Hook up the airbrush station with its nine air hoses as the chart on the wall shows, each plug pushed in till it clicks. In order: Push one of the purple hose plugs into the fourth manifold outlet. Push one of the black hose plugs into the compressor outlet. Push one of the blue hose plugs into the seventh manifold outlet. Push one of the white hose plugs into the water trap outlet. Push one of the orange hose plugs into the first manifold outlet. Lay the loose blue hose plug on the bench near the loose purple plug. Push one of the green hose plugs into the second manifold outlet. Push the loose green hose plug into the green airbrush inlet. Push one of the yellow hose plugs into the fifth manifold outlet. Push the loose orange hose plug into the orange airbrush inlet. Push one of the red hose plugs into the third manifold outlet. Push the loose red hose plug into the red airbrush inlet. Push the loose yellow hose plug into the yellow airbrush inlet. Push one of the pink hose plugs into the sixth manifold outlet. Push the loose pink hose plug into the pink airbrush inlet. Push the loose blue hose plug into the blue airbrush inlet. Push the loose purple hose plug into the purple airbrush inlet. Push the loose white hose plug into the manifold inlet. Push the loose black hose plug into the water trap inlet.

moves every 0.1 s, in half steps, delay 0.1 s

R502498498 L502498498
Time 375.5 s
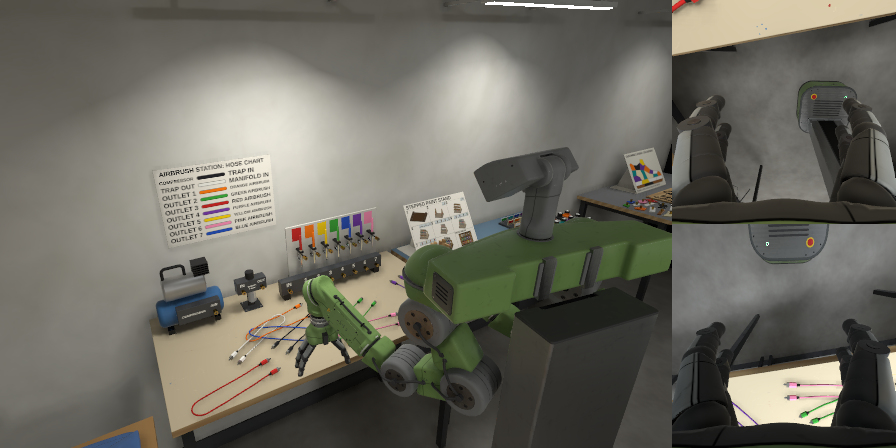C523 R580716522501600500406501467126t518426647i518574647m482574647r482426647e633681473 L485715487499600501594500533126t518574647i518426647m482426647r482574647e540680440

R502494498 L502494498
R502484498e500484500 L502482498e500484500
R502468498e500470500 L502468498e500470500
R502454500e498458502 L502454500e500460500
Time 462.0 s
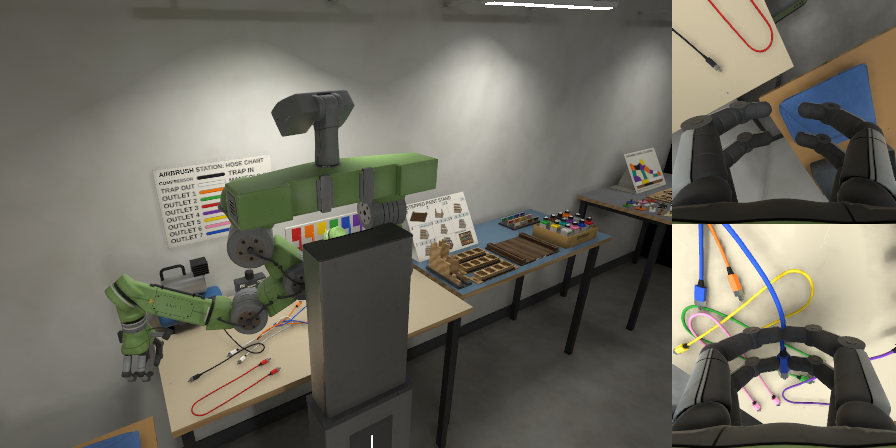C523 R495726598500600499506501600000t518493630i518506630m482511629r482487629e528682530 L367696459502600500501500400025t519521630i518480631m482480630r482521631e439658473

R502500500 B506494500
B504495500
B503497500
hold
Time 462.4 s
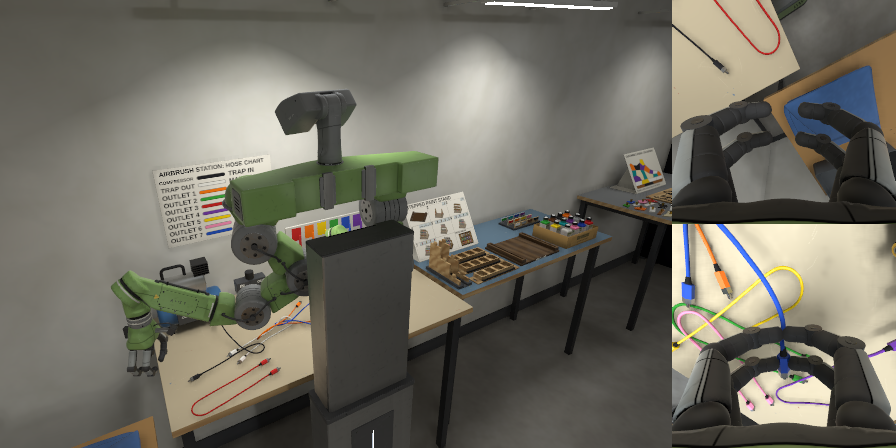C523 R496726602500600498506502600000t518493630i518506630m482511629r482487629e529682534 L368696463502600500501500400025t519521630i518480631m482480630r482521631e440658476

hold
hold
hold
hold
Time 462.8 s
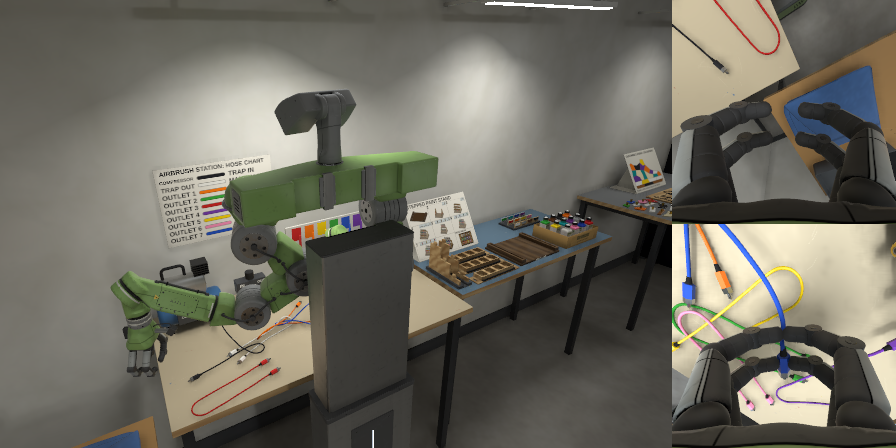C523 R496726601500600499506501600000t518493630i518506630m482511629r482487629e529682534 L368696463502600500501500400025t519521630i518480631m482480630r482521631e440658477

hold
R512498512500488500500
R525498527500472500500
R547496543500450500500
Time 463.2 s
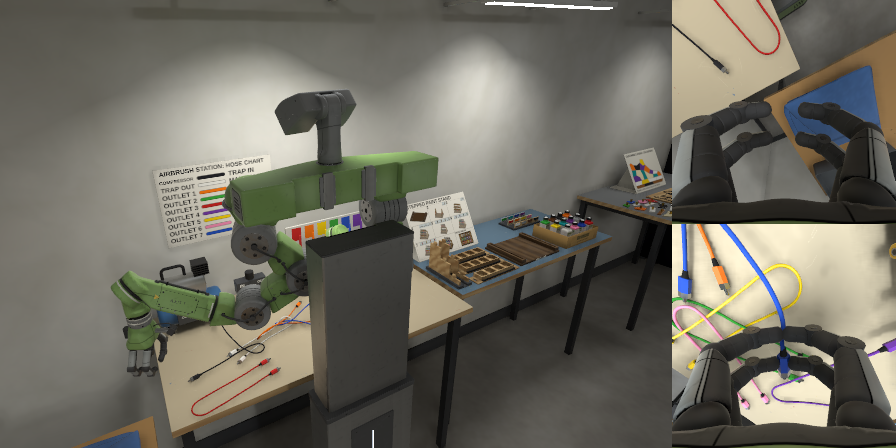C523 R497726603500600499500501600000t518493630i518506630m482511629r482487629e529681535 L368696463502600500501500400025t519521630i518480631m482480630r482521631e440658477

R567496557500430500500
R579494566500420500500
R587496564500416500500
R589496564502414500500
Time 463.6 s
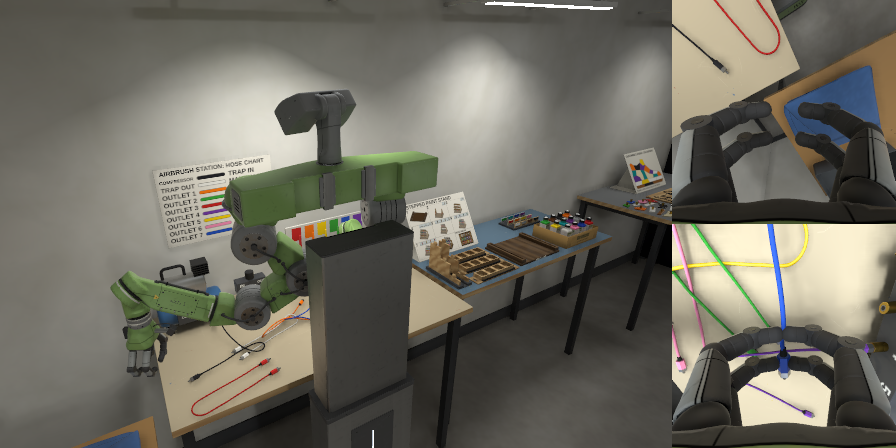C523 R512725615500600498450502586000t518493630i518506630m482511629r482487629e529679542 L368696463502600500501500400025t519521630i518480631m482480630r482521631e440658477

R587496564502412500500
R587494564502412500500
R587496564502412498500
R587498564502414498500
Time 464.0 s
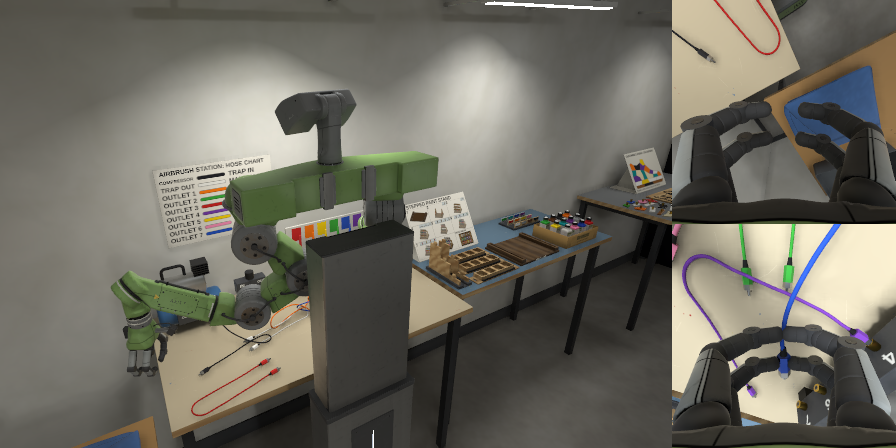C523 R531725629500600499407501538000t518493630i518506630m482511629r482488629e532674553 L368696463502600500501500400025t519521630i518480631m482480630r482521631e440658477

R587502564502414498500
R583512562502416498500
R571526557502420500500
R547536553502438500500
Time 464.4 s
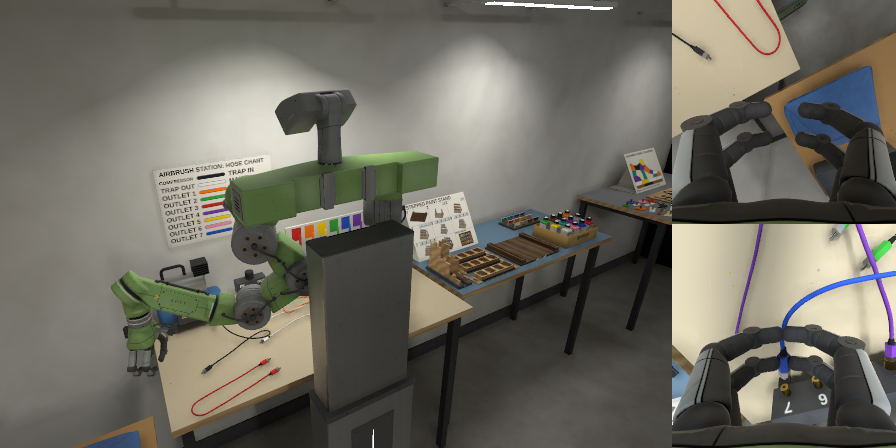C523 R551728645501600499405500469000t518493630i518506630m482511629r482488629e540667570 L369696463502600500501500400025t519521630i518480631m482480630r482521631e440658477

R521540548502458498500
R497536544504478498500
R483528538
R481516526
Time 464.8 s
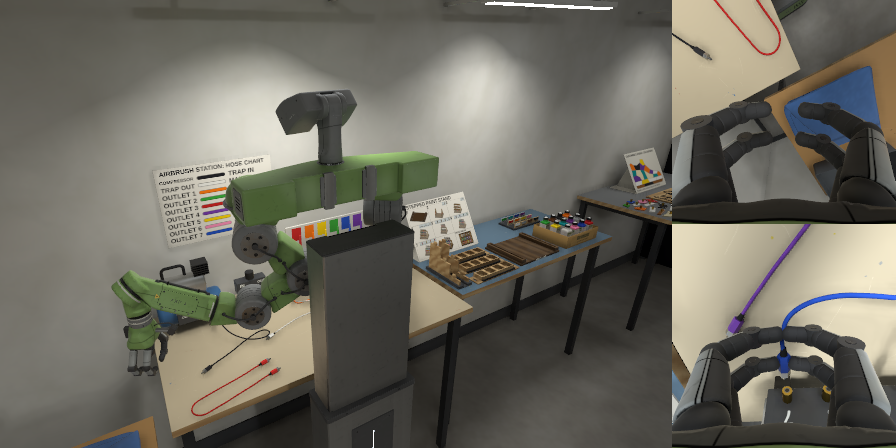C523 R554735654501600500413501451000t518493630i518506630m482511629r482488629e541664578 L369696463501600500501500400025t519521630i518480631m482480630r482521631e440658477

R486508514
hold
hold
hold
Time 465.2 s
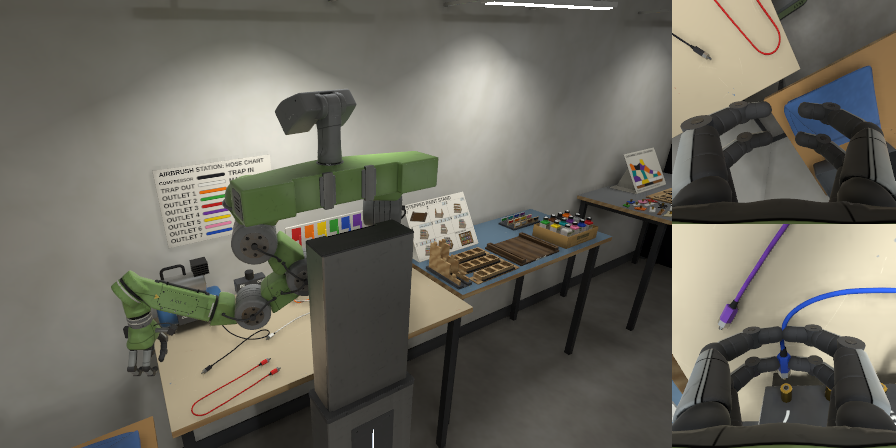C523 R552737657501600500413501451000t518493630i518506630m482511629r482488629e541663582 L369696463502600500501500400025t519521630i518480631m482480630r482521631e440658477

hold
hold
hold
hold
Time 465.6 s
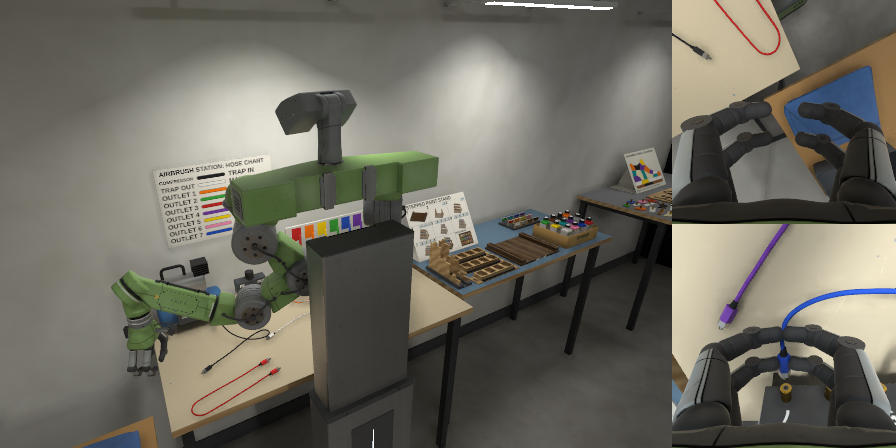C523 R552737657501600501413501451000t518493630i518506630m482511629r482488629e541663582 L369696463501600500501500400025t519521630i518480631m482480630r482521631e440658477

Ri500474479
R500498498
hold
R498498502
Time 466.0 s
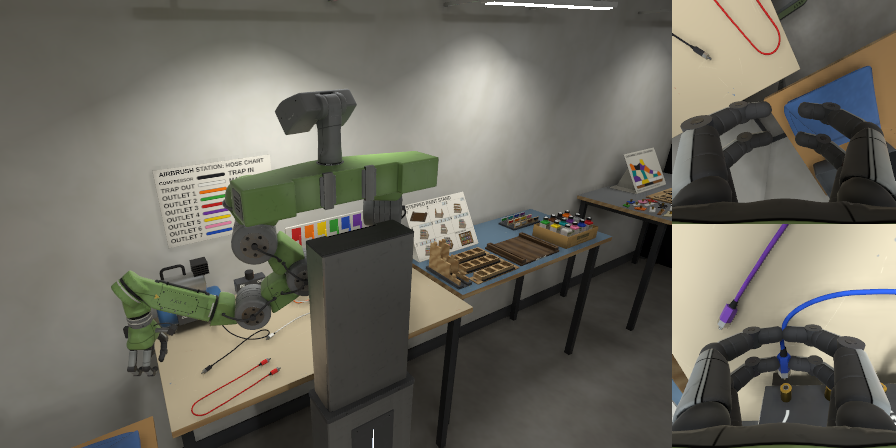C523 R551737657501600501413501451000t518493630i518506630m482511629r482488629e541663582 L369696463501600500501500400025t519521630i518480631m482480630r482521631e440658477

R492494510
R488492516
R488496516
R490498512
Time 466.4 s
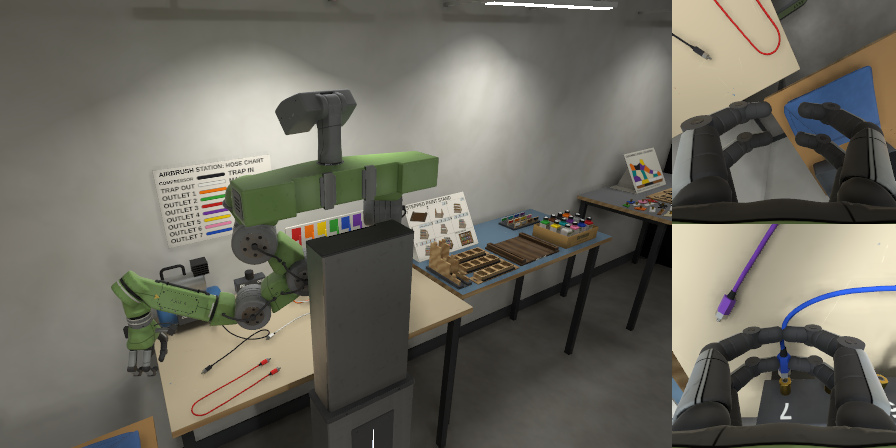C523 R550737660501600501413501451000t518493630i518506630m482511629r482488629e540661584 L369696463501600500501500400025t519521630i518480631m482480630r482521631e440658477

R492498512
R492498514
R490496516m500475482
R490496518
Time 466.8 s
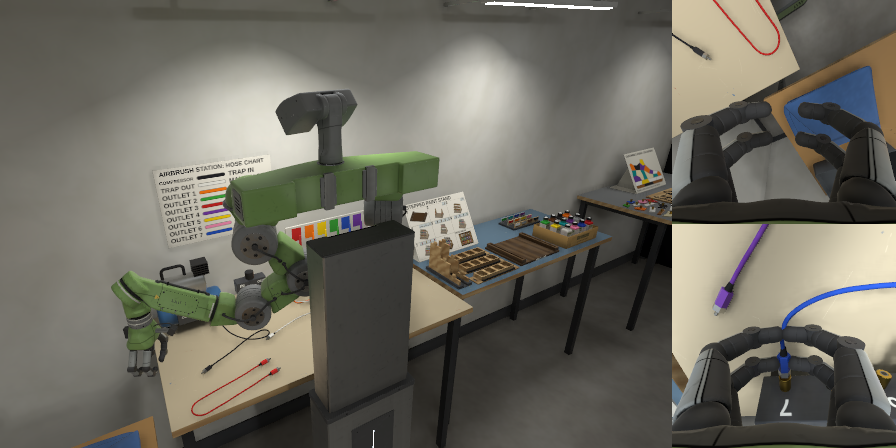C523 R549737662501600501413501451000t518493630i518506630m482511629r482488629e540659587 L369696463501600500501500400025t519521630i518480631m482480630r482521631e440658477

R492496516
R492496516
hold
hold
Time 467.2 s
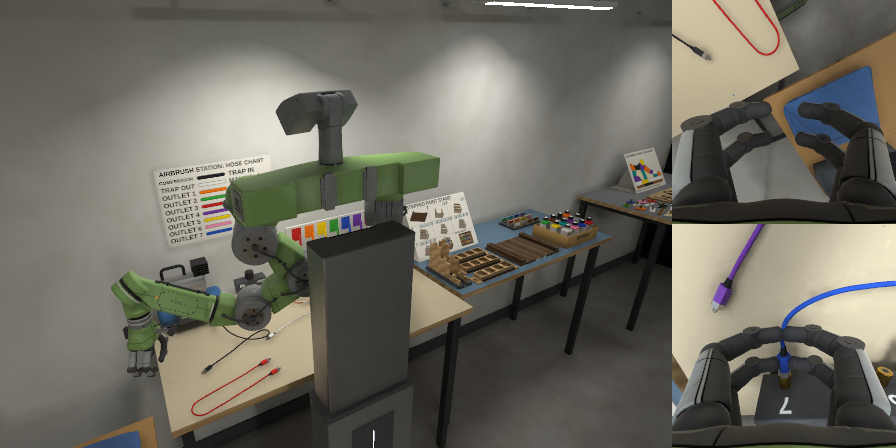C523 R548737662501600501413501451000t518493630i518506630m482511629r482488629e540658588 L369696462501600500501500400025t519521630i518480631m482480630r482521631e440658477

hold
R496496510
R498496504
R500496498
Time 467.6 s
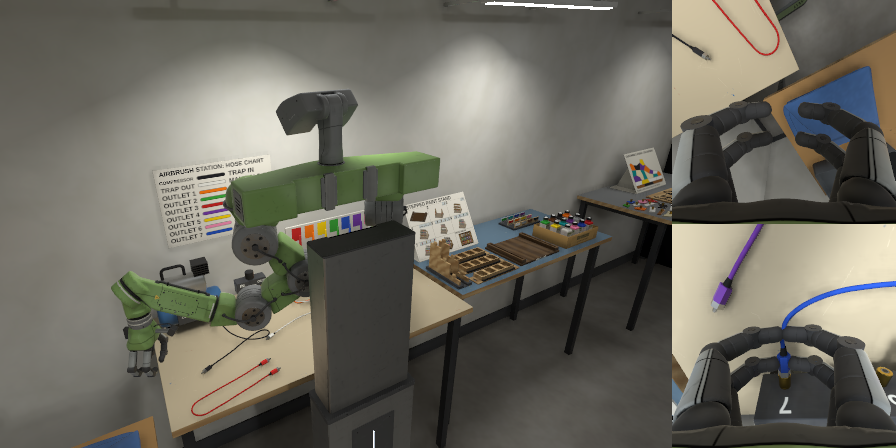C523 R548737662501600501413501451000t518493630i518506630m482511629r482488629e540658588 L369696462501600500501500400025t519521630i518480631m482480630r482521631e440658477

R502496494
R502496494
R502496494
hold
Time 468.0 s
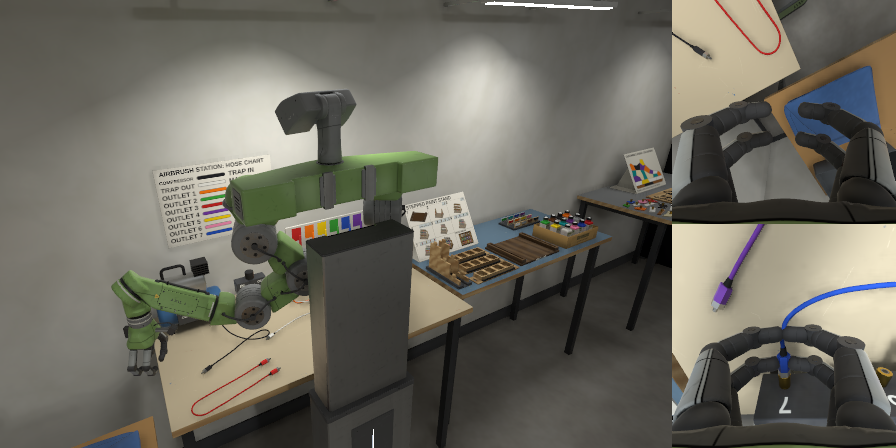C523 R548737662501600501413502451000t518493630i518506630m482511630r482487629e539660586 L368696463502600500501500400025t519521630i518480631m482480630r482521631e440658477

Rr500526482
R500498496 B500500500
hold
hold
hold
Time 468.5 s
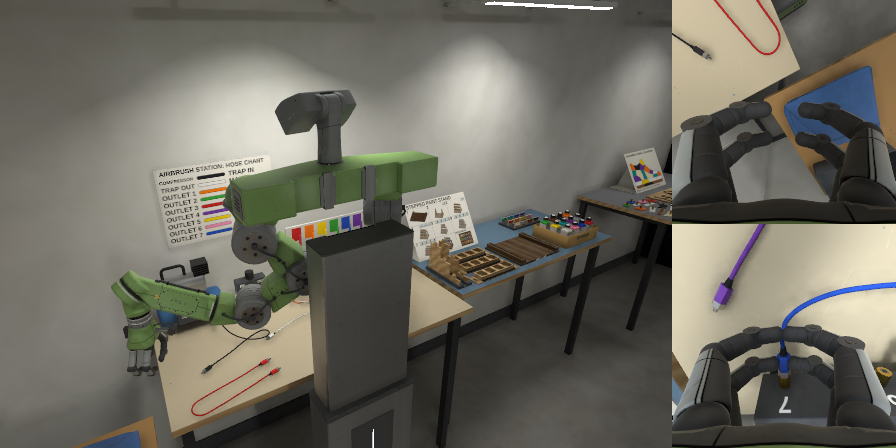C523 R548737662501600501413501451000t518493630i518506630m482511630r482487629e539659587 L369696463501600500501500400025t519521630i518480631m482480630r482521631e440658477

R500498498
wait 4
R502498496t500514489i500478482m500479484r500523485
R502498494t500503496i500492493m500491494r500511494
R504498492t500491500i500509499m500505499r500497500
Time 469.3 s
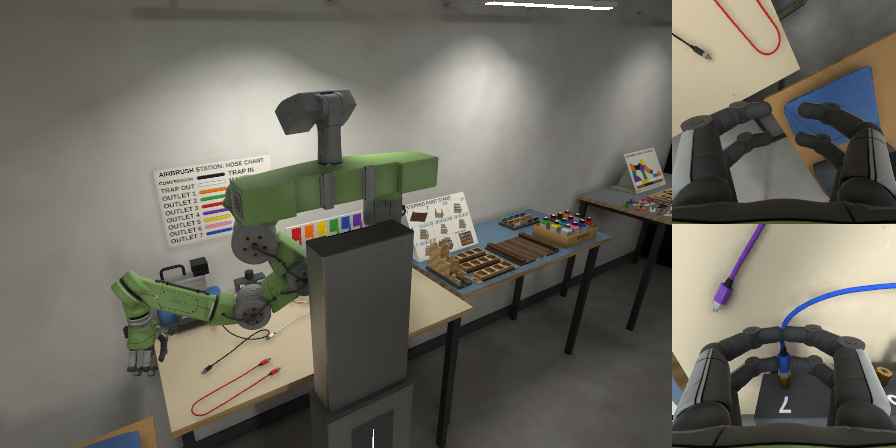C523 R548737662501600501413501451000t519493630i518506630m482511630r482487629e539659587 L369696463501600500501500400025t519521630i518480631m482480630r482521631e440658477

Rt500487501i500515500m500509501r500492501
R502498494t500486502i500517501m500511501r500490501
Rt500492501i500513501m500508502r500491502
Rt500498500i500504501m500503501r500497501
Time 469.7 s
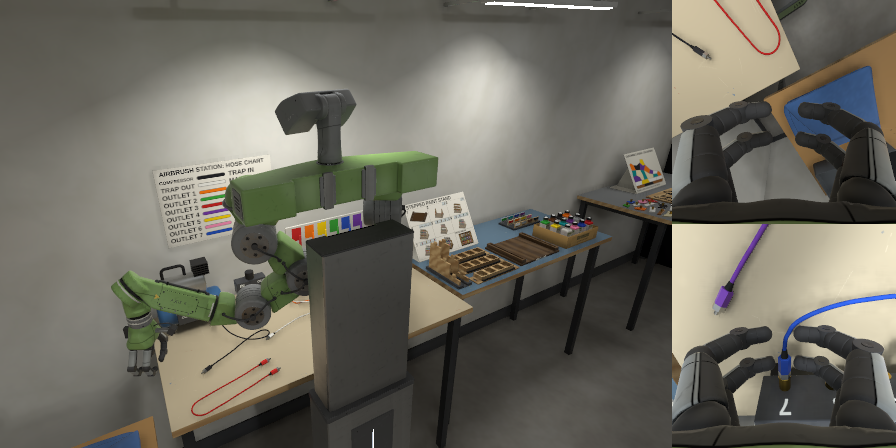C523 R549737662501600501413501451024t519479631i518520630m482520630r482480630e540660586 L369696463501600500501500400025t519521630i518480631m482480630r482521631e440658477

Rt500501500i500499500
Rm500499500r500502500
Rr500501500
R500498498
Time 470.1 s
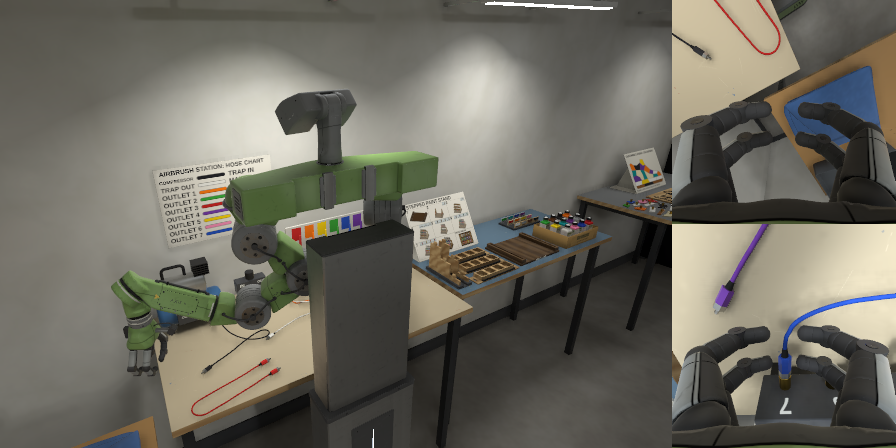C523 R549737662501600501413501451026t519479631i518521631m482521631r482479631e540660586 L369696463501600500501500400025t519521630i518480631m482480630r482521631e440658477

R500498500
R500496500
R500492498
R502484492
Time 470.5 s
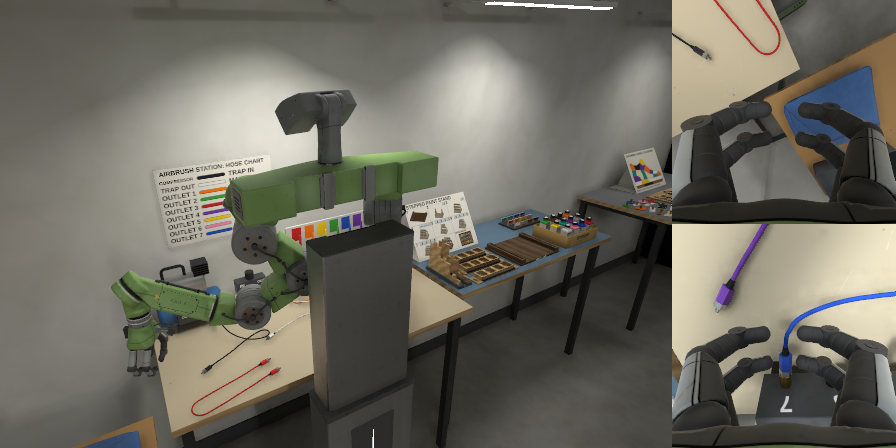C523 R549736662501600501413501451025t519479631i518521631m482521631r482479631e540659587 L369696463501600500501500400025t519521630i518480631m482480630r482521631e440658477

R506470484
R517460470500502500500
R525456452498506500500
R535462433498512500500
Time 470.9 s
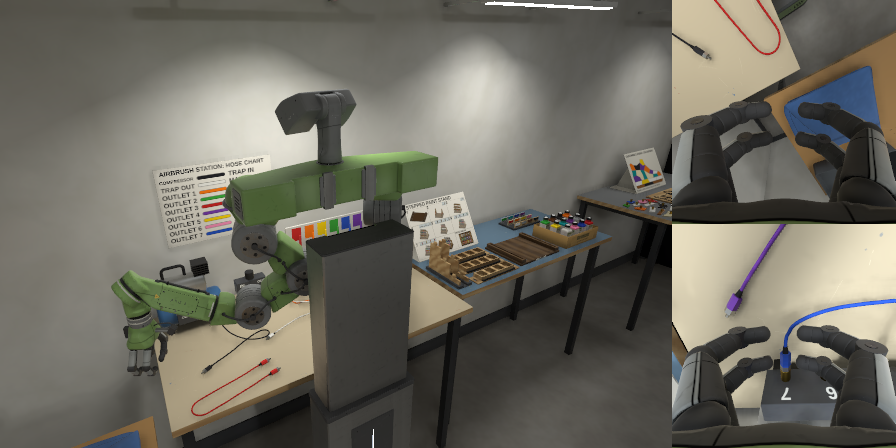C523 R551730658501600501412502452025t519479631i518521631m482521631r482479631e540661582 L368696463501600500501500400025t519521630i518480631m482480630r482521631e440658477

R546470415498522500500
R554474403498528500500
R558472397498530500500
R558472395498532500500
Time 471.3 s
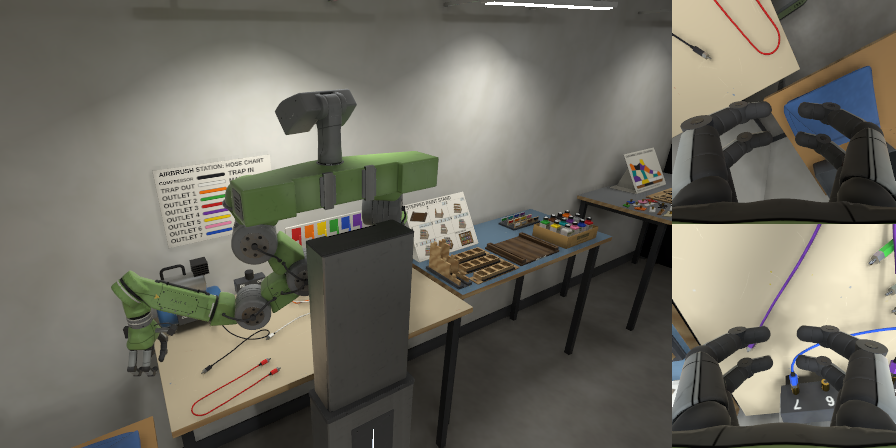C523 R561723639501600501406502467025t519479631i518521631m482521631r482479631e542667567 L369696463501600500501500400025t519521630i518480631m482480630r482521631e440658477

R558472393498534500500
R558472393496534500500
R558472395496534500500
R560472395496534500500
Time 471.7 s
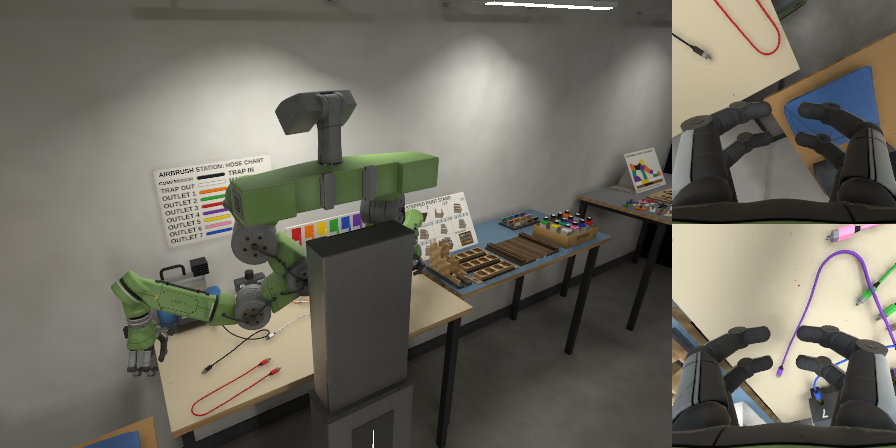C523 R573717617501600501400502491025t519479631i518521631m482521631r482479631e542669549 L369696463501600500501500400025t519521630i518480631m482480630r482521631e440658477

R560470393496532500500
R558470393498532500500
R556472393498534500500
R558472395496534500500
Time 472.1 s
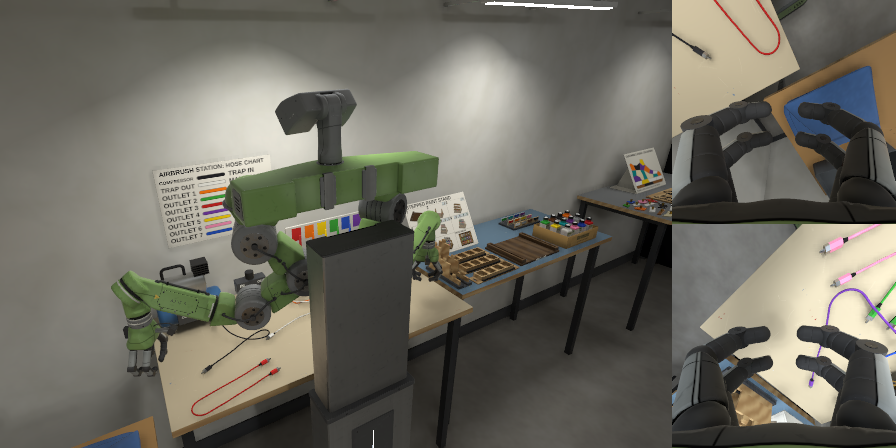C523 R585710594501600501401501516025t519479631i518521631m482521631r482479631e540668536 L369696463501600500501500400025t519521630i518480631m482480630r482521631e440658477

R560472397496532500500
R560472395496532500500
R560472395496534500500
R560472397498532500500
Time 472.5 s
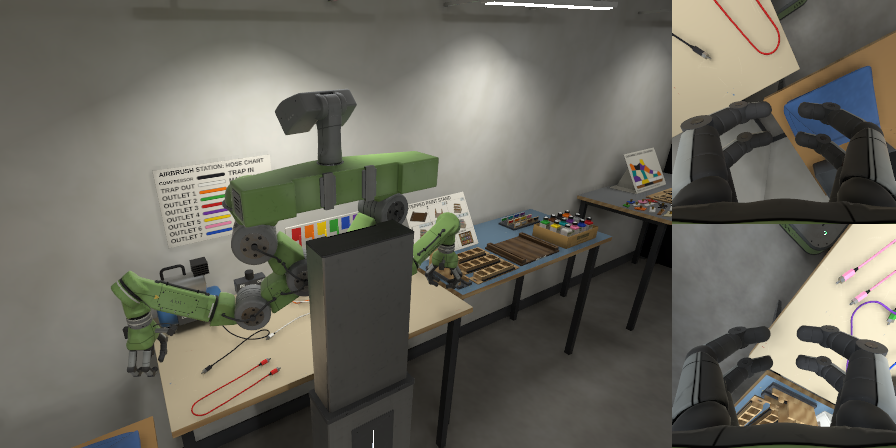C523 R597704572501600500408501539025t519479631i518521631m482521631r482479631e537664530 L368696463501600500501500400025t519521630i518480631m482480630r482521631e440658477

R556474399498530500500
R544478417496526500500
R531486443496518500500
R519492468498510500500
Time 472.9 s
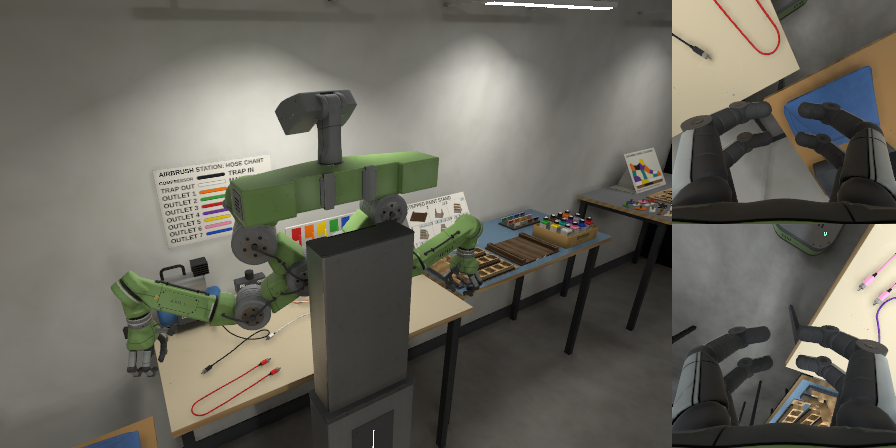C523 R607698553501600500418501557025t519479631i518521631m482521631r482479631e539660529 L369696463501600500501500400025t519521630i518480631m482480630r482521631e440658477

R508498486
R502500496
hold
hold
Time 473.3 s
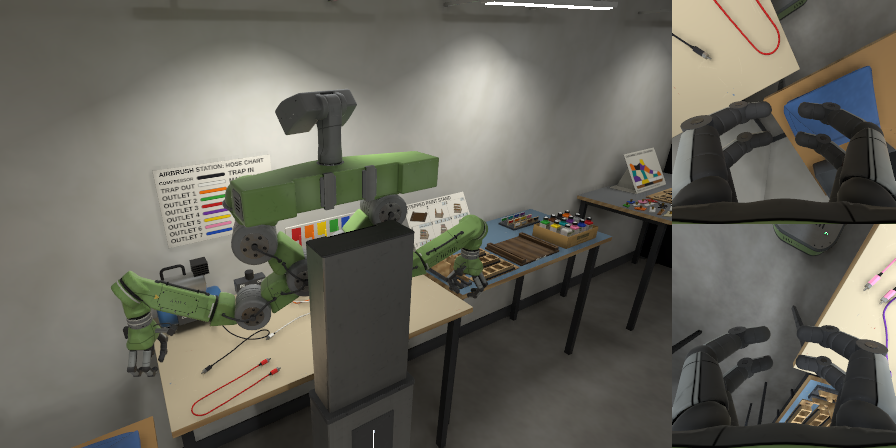C523 R609698550501600499419501559025t519479631i518521631m482521631r482479631e540659529 L369696463501600500501500400025t519521630i518480631m482480630r482521631e440658477

L494502508500496500500
L484508520500492500500e486508500
L467514539500484500500
L449520561500476500500
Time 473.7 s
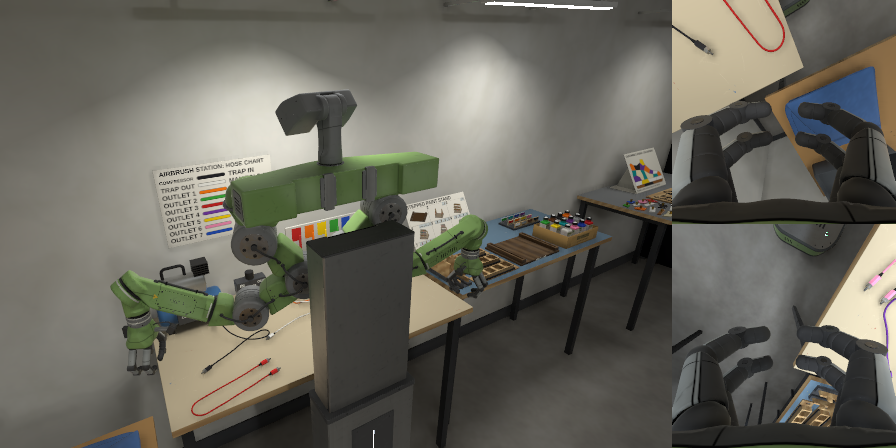C523 R609698550501600499419501559025t519479631i518521631m482521631r482479631e540659529 L366698466502600500505500400025t519521630i518480631m482480630r482521631e439659477

L444524579500470500500
L452528591500466502500
L472530597502464502500
L496532602502464502500
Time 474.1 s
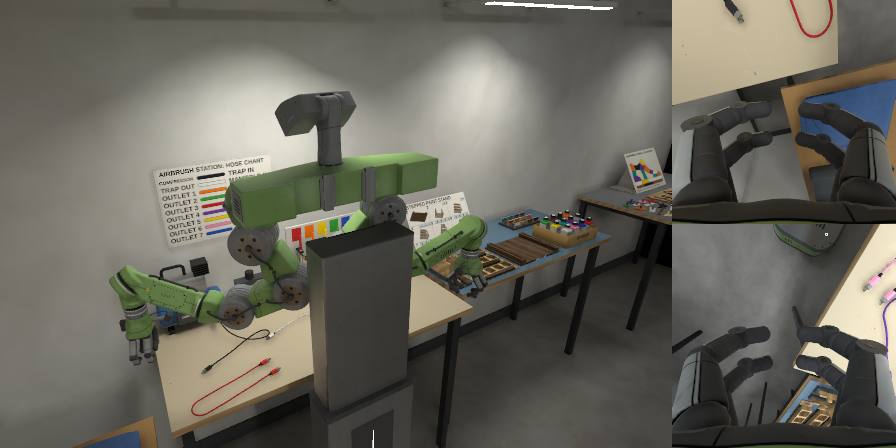C523 R609698550501600499419501559025t519479631i518521631m482521631r482479631e540659529 L356703484502600500528499404025t519521630i518480631m482480630r482521631e430659479

L516532602502464502500
L532532603502464502500
L540534601502466502500
L544536597502466502500
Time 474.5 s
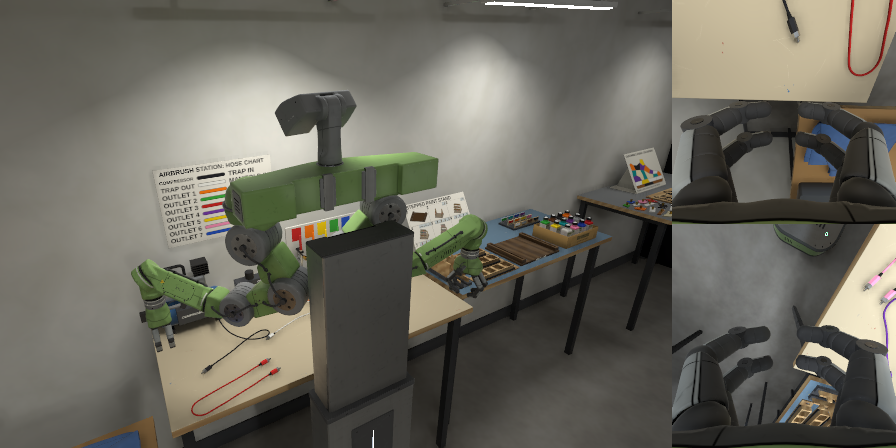C523 R609698550501600499419501559025t519479631i518521631m482521631r482479631e540659529 L360710506501600500553499415025t519521630i518480631m482480630r482521631e431659483

L546538593502466500500
L546538589502466500500
L537530573502472500500
L525522551502482500500
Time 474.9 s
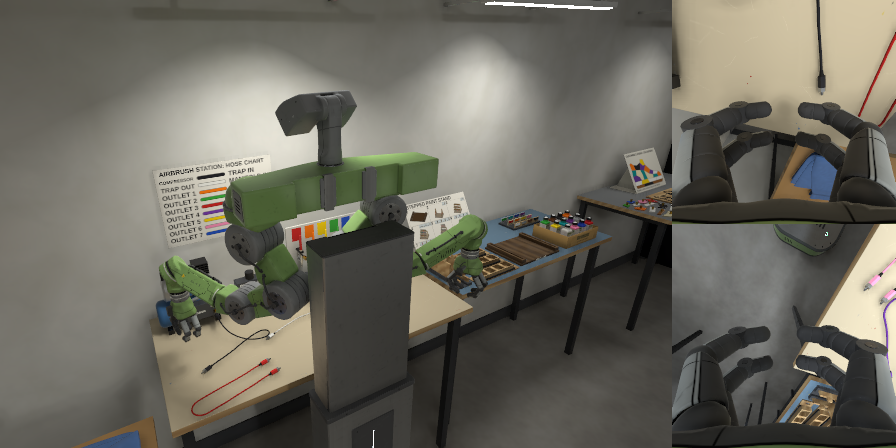C523 R609698550501600499419501559025t519479631i518521631m482521631r482479631e540659529 L369718525501600500572499431025t519521630i518480631m482480630r482521631e434660485

L513512528502490500500
hold
L502500500
hold
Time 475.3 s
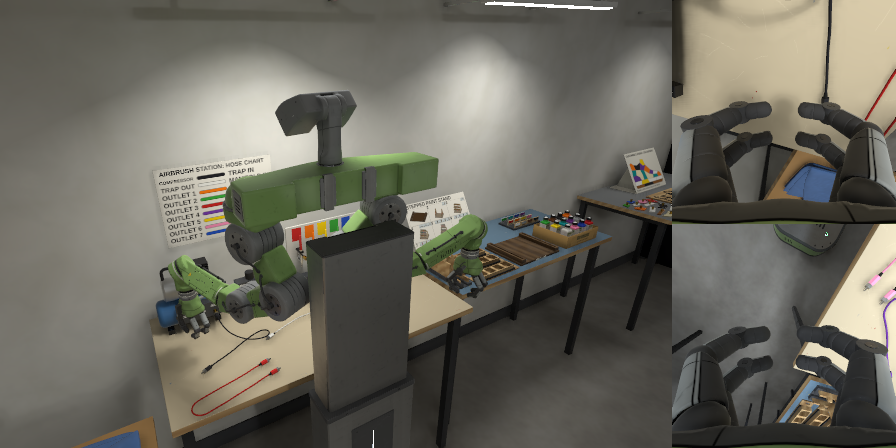C523 R609698550501600499419501559025t519479631i518521631m482521631r482479631e540659529 L372721531501600500576500436025t519521630i518480631m482480630r482521631e434661487

L502500498502500500500
hold
Le498512502 B500499500
Le496514502 B498494500
